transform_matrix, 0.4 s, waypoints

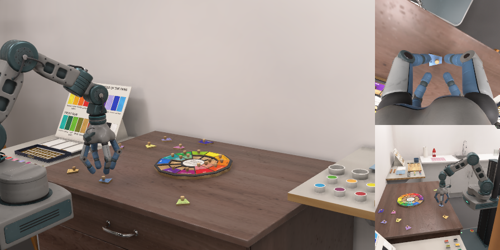R 419 49 906, 1 0 -100, 38 93 0, 50, tips 0 -35 158, 35 0 158, 0 34 158, -35 0 157. Base. Camera -853 -1314 1508, 77 59 -25, 60 -80 -5
matrix: -0.926 0.376 0.006 0.419 0.376 0.927 -0.003 0.049 -0.006 -0.001 -1.000 0.906; gripper: 0.050; thumb: 0.000 -0.035 0.158; index: 0.035 0.000 0.158; middle: 0.000 0.034 0.158; ring: -0.035 0.000 0.157
base: 0.000 0.000 0.000

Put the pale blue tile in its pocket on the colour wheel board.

matrix: -0.925 0.380 0.003 0.420 0.380 0.925 -0.004 0.048 -0.004 -0.003 -1.000 0.887; gripper: 0.042; thumb: 0.000 -0.029 0.158; index: 0.029 0.000 0.158; middle: 0.000 0.027 0.158; ring: -0.029 0.000 0.157
